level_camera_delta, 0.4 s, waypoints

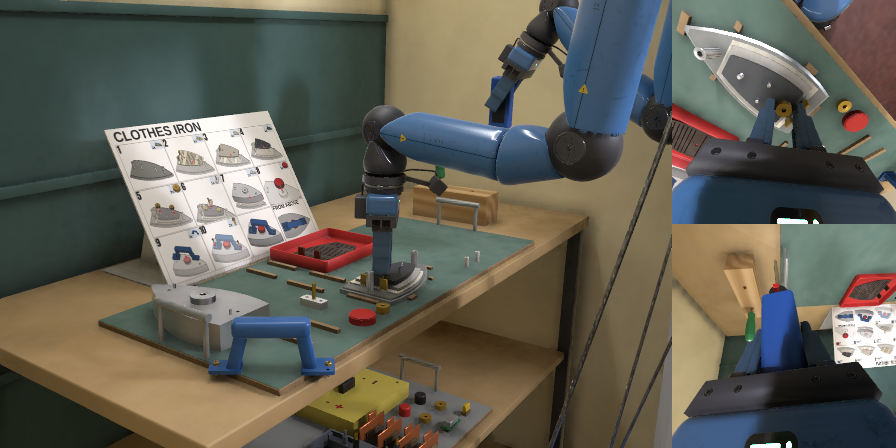R 340 138 1528, -45 86 22, -44 0 -90, 46. L 79 368 1135, 0 100 0, -13 0 -99, 27. Base. Camera 427, 0 26 97, 100 -1 0

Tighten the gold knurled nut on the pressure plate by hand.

R500499500500500500490 L500500500501396500473 B500500500
